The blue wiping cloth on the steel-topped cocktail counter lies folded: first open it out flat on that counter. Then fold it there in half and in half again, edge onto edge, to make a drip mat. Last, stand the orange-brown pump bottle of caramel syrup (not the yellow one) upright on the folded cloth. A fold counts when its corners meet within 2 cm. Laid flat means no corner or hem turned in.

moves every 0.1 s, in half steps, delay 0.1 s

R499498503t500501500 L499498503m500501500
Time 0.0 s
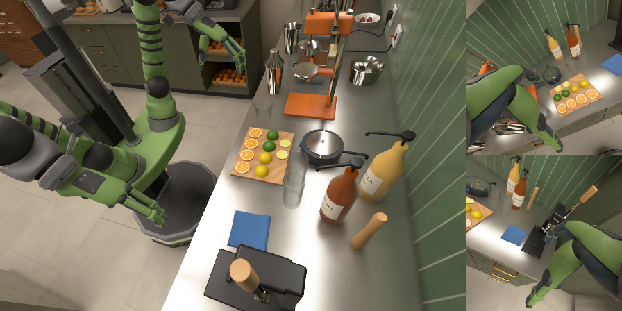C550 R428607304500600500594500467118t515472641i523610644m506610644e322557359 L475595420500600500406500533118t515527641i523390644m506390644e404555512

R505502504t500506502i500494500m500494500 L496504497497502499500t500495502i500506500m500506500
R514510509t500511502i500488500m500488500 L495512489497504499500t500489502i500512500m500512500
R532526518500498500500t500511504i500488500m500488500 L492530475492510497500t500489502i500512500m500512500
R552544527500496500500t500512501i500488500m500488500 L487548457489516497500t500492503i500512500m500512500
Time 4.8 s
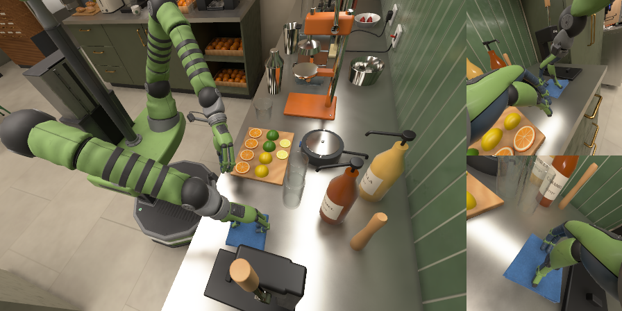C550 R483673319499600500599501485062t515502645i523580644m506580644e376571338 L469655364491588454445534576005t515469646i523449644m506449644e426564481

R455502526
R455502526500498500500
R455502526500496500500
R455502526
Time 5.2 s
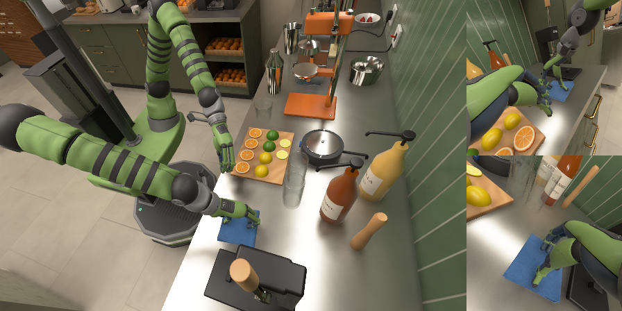C550 R475673322499600500599501486062t515502645i523579644m506580644e370568340 L469655364491588454445534576005t515469646i523449644m506449644e426564481

R455502526
R455502526500498500500
R456502527500496500500
R461502525
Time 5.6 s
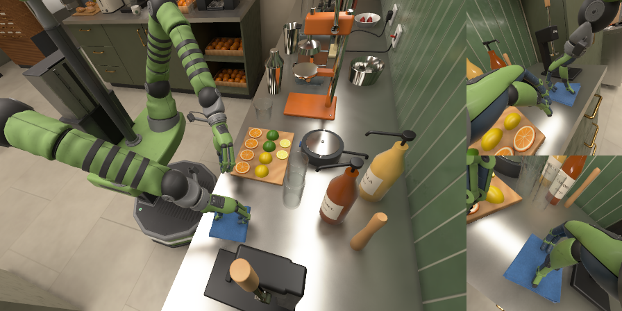C550 R468673326499600500599501488062t515502645i523579644m506580644e365565342 L469655364491588454445534576005t515469646i523449644m506449644e426564481

R469502518t501500500
R480502513
hold
hold
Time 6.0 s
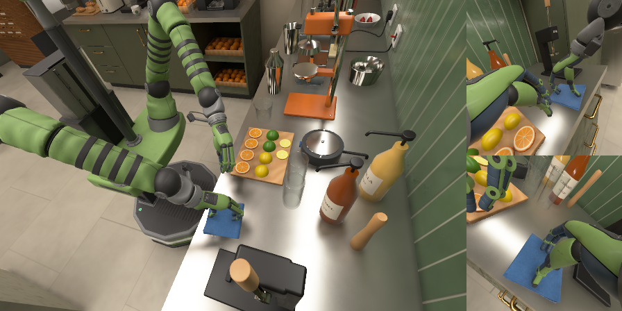C550 R465673328499600500599501489062t515502645i523579644m506580644e362564343 L469655364491588454445534576005t515469646i523449644m506449644e426564481

hold
hold
hold
L497496504
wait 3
R497498504t501499500
R497492504
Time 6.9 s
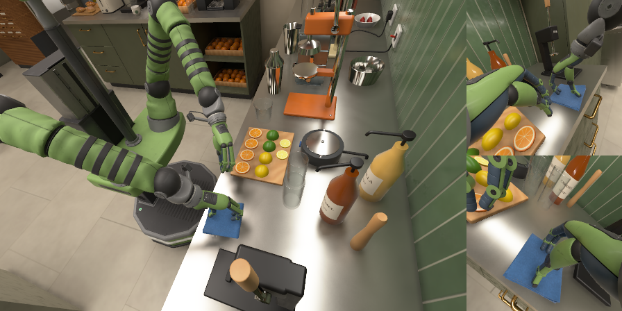C550 R465673329499600500599501489062t515502645i523579644m506580644e362564343 L468655364491588454445534576005t515469646i523449644m506449644e426564481

R497478504
R498468501t500503500i500497500m500497500
R497462499500494500500t500509501i500492500m500492500 L497500499
R493464495500488500500t500501500i500499500m500499500 L495502494
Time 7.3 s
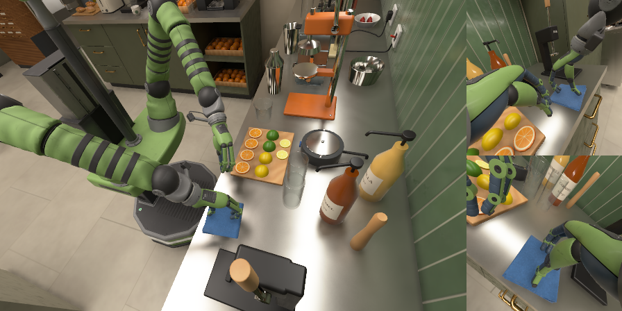C550 R464669329499600500599501490056t515505646i523576644m506576644e359563343 L468655364491588454445534576005t515469646i523449644m506449644e426564481

R486472489500478500500t500513502i499491498m500495499 L491504487499500503500
R478482484499470503500t499502500i500498500m500498500 L487506480497502504500
R475488482499462503500t499504500i500496500m500495500 L485508476496502505500
R472490481499458503500t500501499i501498501m500496500 L485510474496502505500
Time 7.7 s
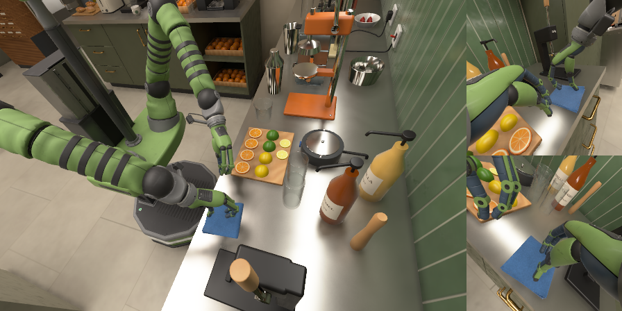C550 R461665326498600499600502505045t515511646i523571643m506572643e355564340 L467656360489588453445534576005t515469646i523449644m506449644e427565479

R472492481501458502500t500509501i500495499m500498499 L485508474496500505500
R472492481501458502500t501522501i499487497m500494498 L484510472496500505500
R474492480499458503500t500502500i500499500m500499500 L486510473496500505500
R474492480499456503500t500492499m500500501 L485510474496502505500
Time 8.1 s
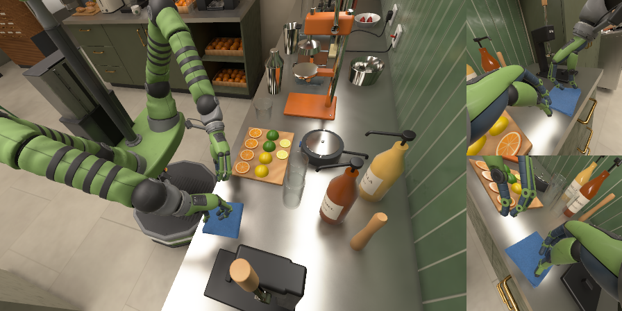C550 R457664322497600499595503530023t515526647i522562642m506567642e353566336 L464658355487586451444534576005t515469646i523449644m506449644e427566474

R474492480499458503500i501506502 L485508476496502505500
R474492480499460503500 L485508476
R479492486499470503500 L488506481497500504500
R484494490499478503500 L491504487
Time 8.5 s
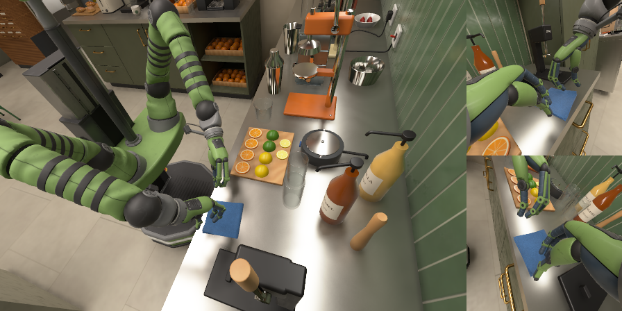C550 R453663319496600497587504550039t515514646i523568644m506568643e353567334 L462660351484585450444534575005t515469646i523449644m506449644e427567471

hold
L497498499
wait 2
R498502501
R496508502
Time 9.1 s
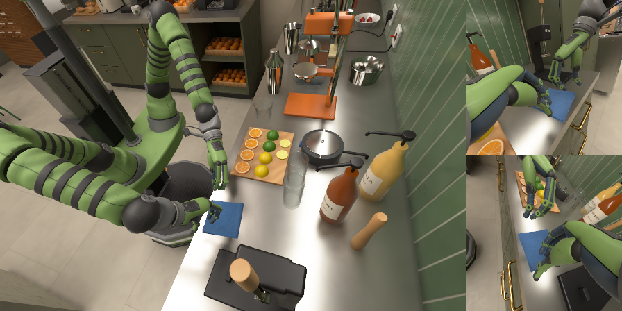C550 R452663318495600497583505556040t515513646i523568644m506568643e353568333 L461660350484585449444534575005t515469646i523449644m506449644e427568469

R496514502
R495518503
R495522503
R496522502
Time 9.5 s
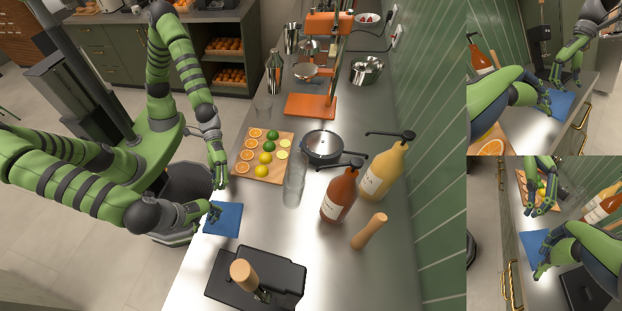C550 R451665318495600497583505555040t515513646i523568644m506568643e354569332 L461660350484585449444534575005t515469646i523449644m506449644e427568469

R499524503
R499522503
R497520504
R499514503
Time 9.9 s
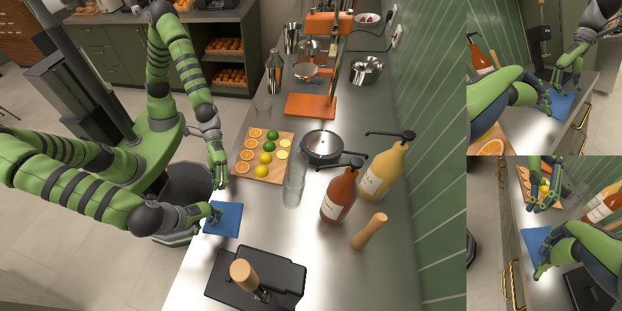C550 R451670318495600497583505555040t515513646i523568644m506568643e355570330 L461660350484585449444534575005t515469646i523449644m506449644e427568469

R499508503
hold
hold
Rt500503500i500497500m500498500
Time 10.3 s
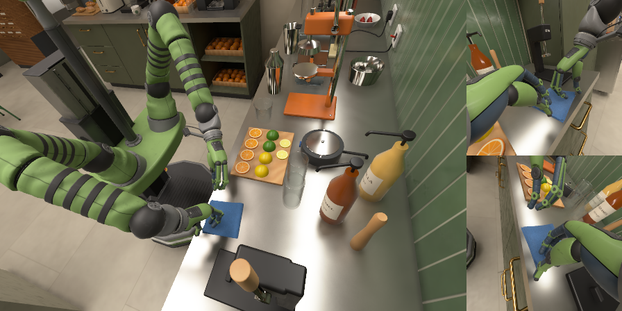C550 R451672318495600497583505555040t515513646i523568644m506568643e355570330 L461660350484585449444534575005t515469646i523449644m506449644e427568469

Rt500505500i500495500m500496500
Rt500505500m500496500
Rt500505500i500495500m500496500
Rt500505500i500495500m500496500
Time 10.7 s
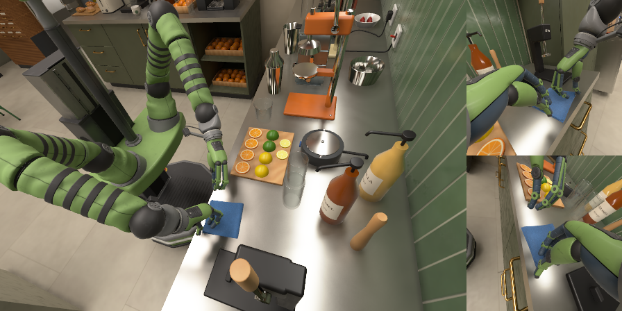C550 R451672318495600497583505555030t515519647i523563644m506565643e355570330 L461660350484585449444534575005t515469646i523449644m506449644e427568469

Rt500505500i500495500m500496500
Rt500505500i500495500m500496500
Rt500505500i500495500m500496500
Rt500505500i500495500m500496500
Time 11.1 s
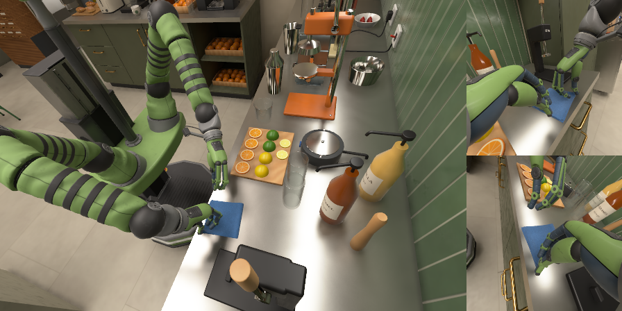C550 R451672318495600497583505555017t515525647i523556644m506559643e355570330 L461660350484585449444534575005t515469646i523449644m506449644e427568469

Rt500505499i500495500m500496500
Rt500504499i500495500m500496500
Rt500504499i500495500m500496500
Rt499505499i500495500m500496500
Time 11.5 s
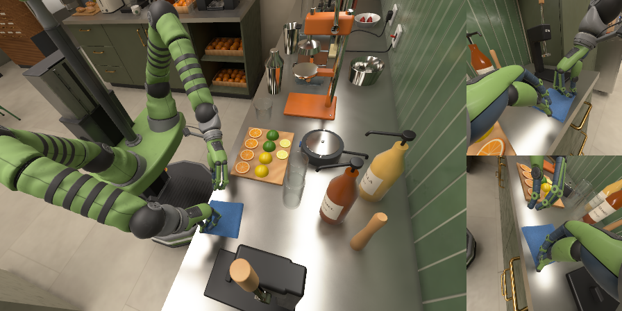C550 R451672318495600497583505555004t516532646i524550644m506554643e355570330 L461660350484585449444534575005t515469646i523449644m506449644e427568469

Rt499505499i500495500m500496500
Rt500505499i499494499m500496500
Rt500505499i499493499m500495500
Rt501500500i499497499m500495500
Rm500495500
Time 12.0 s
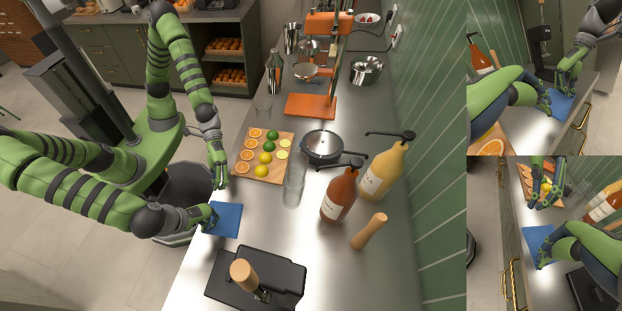C550 R451672318495600497583505555000t515535646i524547645m506549644e355570330 L461660350484585449444534575005t515469646i523449644m506449644e427568469

Rm500494499
Rt500501500m500493499
Rt500501500i499497499m500498499
Rt501507500i498494498m500497498
Rt501513499i498492496m500496496
Rt501518498i497490495m500494496
R499496503
R501492502504502498500
R504484500505506497500
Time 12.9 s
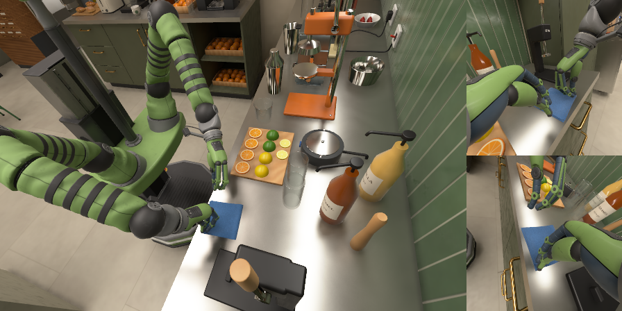C550 R451672318495600497583505555000t514534646i523545644m507547644e355570330 L461660350484585449444534575005t515469646i523449644m506449644e427568469

R507470496512512496500
R512458496518516495500
R515452494521520493500
R515452494523520493500
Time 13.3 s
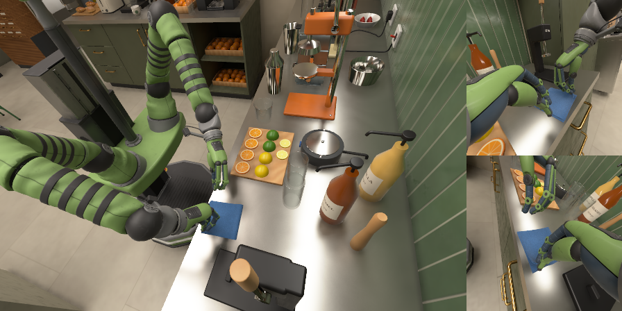C550 R453667317498600505587499550000t514534646i523545644m507547644e354570330 L461660350484585449444534575005t515469646i523449644m506449644e427568469

R513460495520516494500
R508470498513512495500
R504484500
R501492502
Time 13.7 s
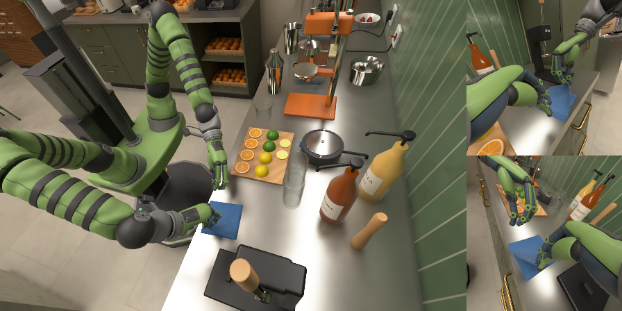C550 R455661317502599516591492541000t514534646i523545644m507547644e353570330 L461660350484585449444534575005t515469646i523449644m506449644e427568469

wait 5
R497498504
hold
hold
hold
R507494501501504497500 L499500503
R515490499502506495500 L499502503
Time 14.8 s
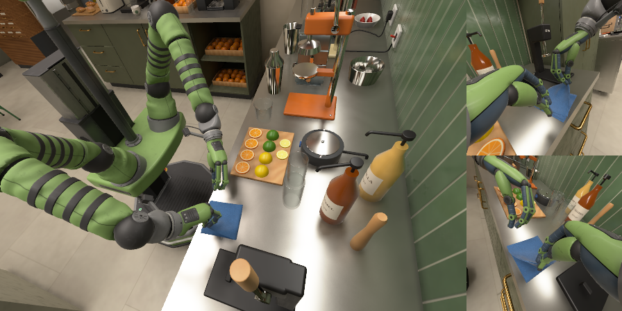C550 R455660317502599516591491540000t514534646i523545644m507547644e353570330 L461660350484585449444534575005t515469646i523449644m506449644e427568469

R533480494505514488500 L496508502
R547474491505518484500 L496512502
R559468488508524480500 L496514502
R563470488507526478500 L498514501
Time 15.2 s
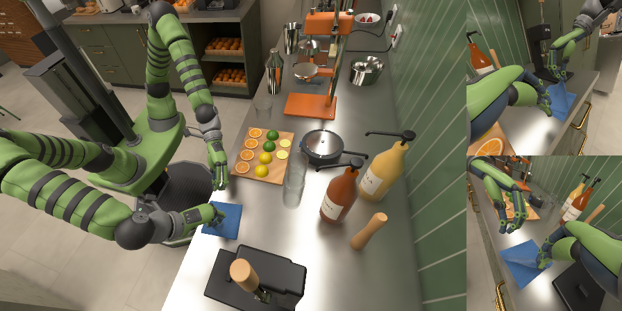C550 R460658316509598518593486534000t514534646i523545644m507547644e353570329 L461661350484585449444534575005t515469646i523449644m506449644e427568468

R565480487506526477500 L496510502
R568494488504526478500e510524472 L496506502
R570510487502526479500 Le496500493
R571518488502526481500 L499500503
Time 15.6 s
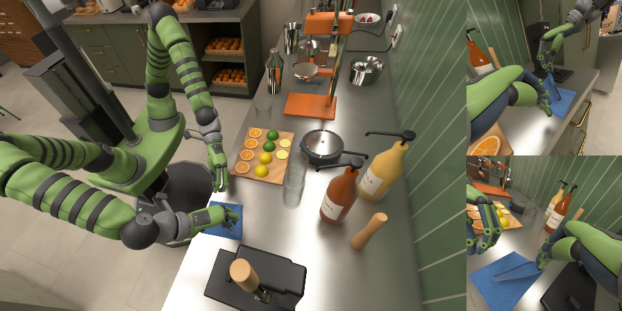C550 R473655313524595519594473519000t514534646i523545644m507547644e354573327 L461664350484585449444534575005t515469646i523449644m506449644e427568467

R567524490502524481500
R563526492501522484500
R555530494500518487500
R546532494499516489500
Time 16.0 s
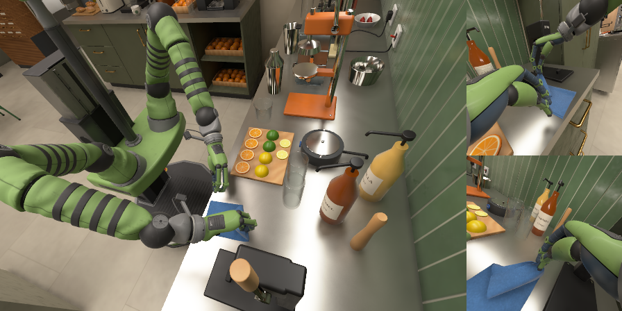C550 R485658311536592516593463505000t514534646i523545644m507547644e358579320 L461664350484585449444534575005t515469646i523449644m506449644e427568466

R541532497496512493500
R534534496496510493500
R533532499495508496500
R529532499495508496500
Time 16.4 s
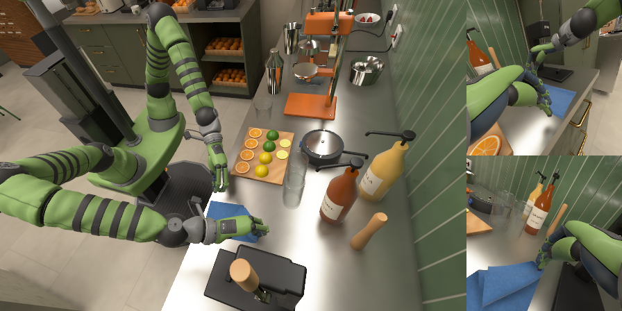C550 R494665309542590511591458498000t514534646i523545644m507547644e361589311 L461664350484585449444534575005t515469646i523449644m506449644e426568466

R524524499
R516516501498504496500
R508508498t502510500i498496497m499498498
R503502501t501499501i500505499m500505499
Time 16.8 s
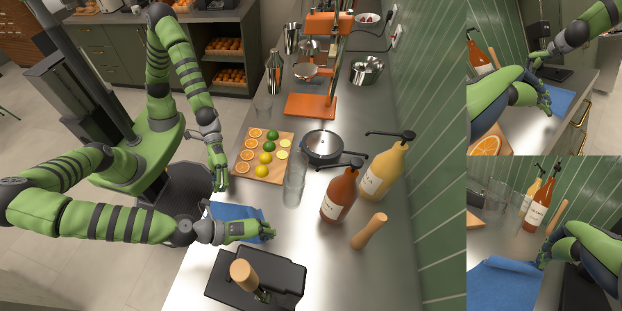C550 R498669308544590509590457496000t514534646i523545644m507547644e363593308 L461664350484585449444534575005t515469646i523449644m506449644e426568466

Rt501491501i500511500m500510500
Rt501489500i500511500m500509500
hold
Rt500497500i500503500m500502500
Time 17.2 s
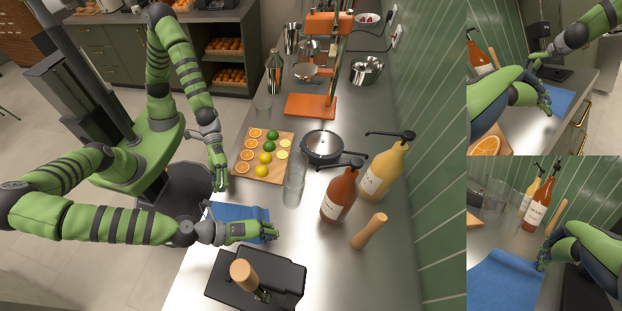C550 R499670308544589508590456495015t515526646i523556644m506557644e363595307 L461664350484585449444534575005t515469646i523449644m506449644e426568466

hold
R499496503
R496484505
R491470505t500497500i500503500m500503500
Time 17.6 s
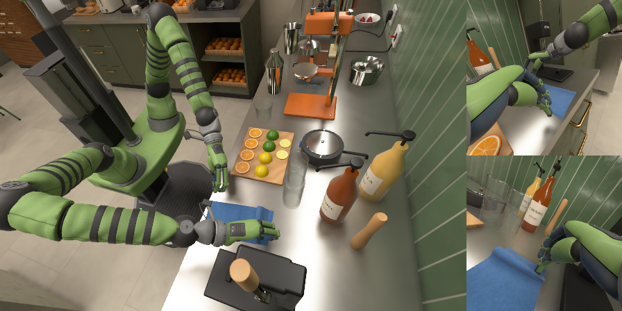C550 R499670308544589508590456495018t515525647i523558644m506557644e363595307 L461664350484585449444534575005t515469646i523449644m506449644e426568466

R480446506498500501500t500491500i500508500m500508500
R466432508499498503500t500490500i500509500m500509500
R441436512498494505500
R419452517499492507500
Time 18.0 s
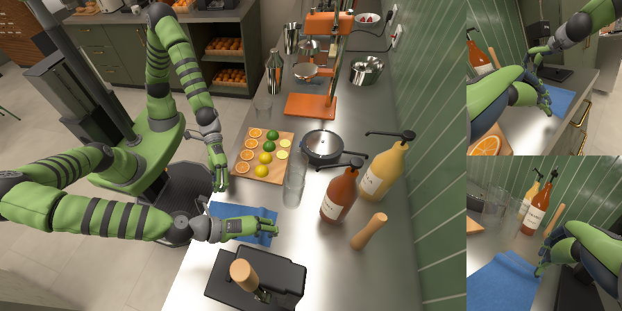C550 R495661309544590508590456496034t515516647i523566644m506566644e359584315 L461664350484585449444534575005t515469646i523449644m506449644e426568466

R400470520497490508500
R392482526497488508500t500499500i500501500m500501500
R393496537497486508500e434452547
R399508548497486508500i500501500m500501500e441458546
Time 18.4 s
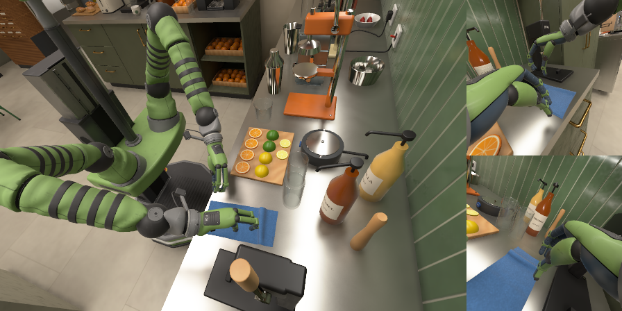C550 R478656312539591509592460502038t515514647i523567644m506567644e347575322 L461664350484585449444534575005t515469646i523449644m506449644e427568466

R405518560496488506500
R411526568496488506500
R415532571496490505500
R420532568497490504500
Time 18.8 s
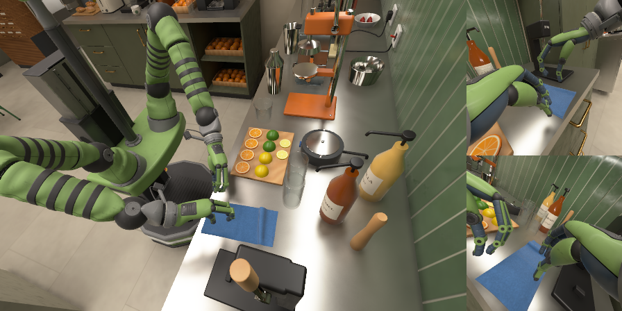C550 R462660322535593510593464510039t515514647i523568644m506568644e338570329 L461664350484585449444534575005t515469646i523449644m506449644e427568466

R434524556497492504500
R454516542499494503500 L499498503
R474508524
hold
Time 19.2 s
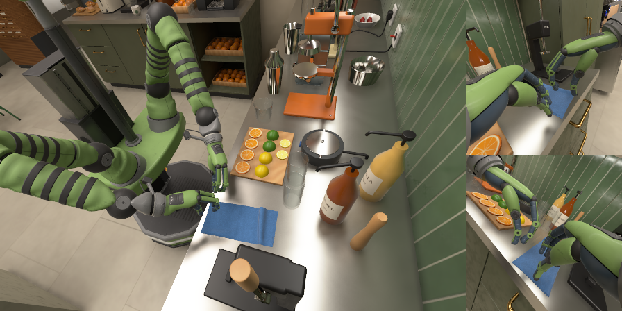C550 R452664331533594510593465514039t515514647i523568644m506568644e333568333 L461664350484585449444534575005t515469646i523449644m506449644e427568466

hold
hold
R496500502 L500502500
R496504502 L502506495498498501500
R494508501503498501500 L505510488498496501500
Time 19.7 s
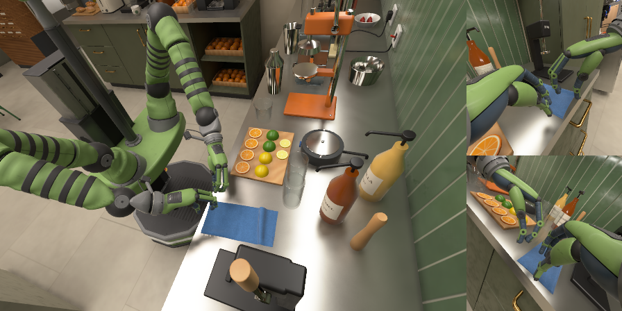C550 R451664332533594510593466514039t515514647i523568644m506568644e332568333 L461664350484585449444534575005t515469646i523449644m506449644e427568466

R492512502 L507514483498494501500
R490514503503498501500 L511516481498492501500
R488516504 L511518481498492501500
R490516503503500501500 L510518479498492501500
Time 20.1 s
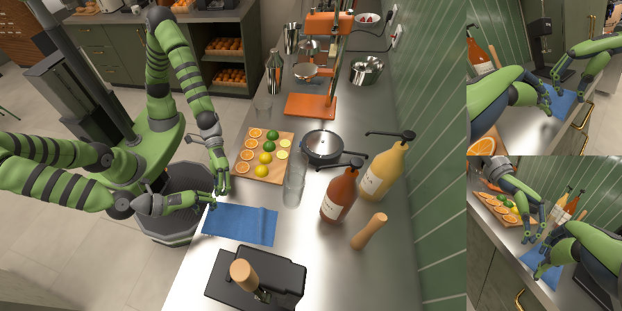C550 R450667332533594512593466515039t515514647i523568644m506568644e332570330 L463667346485584448441534573005t515469646i523449644m506449644e426570461

R490516503 L509518482500492500500
R494514505503500501500 L506516486
R495512507 L504514491
R498510510 L501510497
